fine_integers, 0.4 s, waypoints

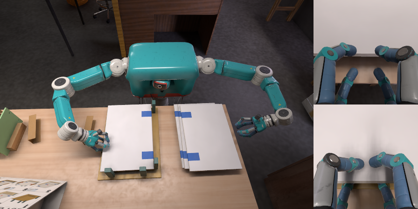R 474 -324 56, 1 66 -75, 71 -53 -46, 30, tips 0 -13 116, 16 0 118, 0 30 126, -30 0 126. L 446 390 99, 0 -82 -57, -71 -40 58, 42, tips 0 28 123, 28 0 123, 0 -28 123, -28 0 123. Base. Camera 854 -97 955, -57 5 -82, 6 100 2
47448,-32381,5645,-22677,-9404,-3646,2975,0,-1282,11638,1593,0,11771,0,3032,12616,-2997,0,12612,44623,39041,9894,20438,-8467,4398,4211,0,2783,12287,2779,0,12318,0,-2768,12321,-2776,0,12316,0,0,0

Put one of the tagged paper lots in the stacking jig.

47017,-35152,4310,-23147,-9478,-3277,6613,0,-4107,12323,5374,0,12290,0,3721,12260,-3750,0,12263,44881,39045,9804,20435,-8449,4369,4223,0,2807,12293,2813,0,12327,0,-2803,12330,-2809,0,12347,0,0,-2
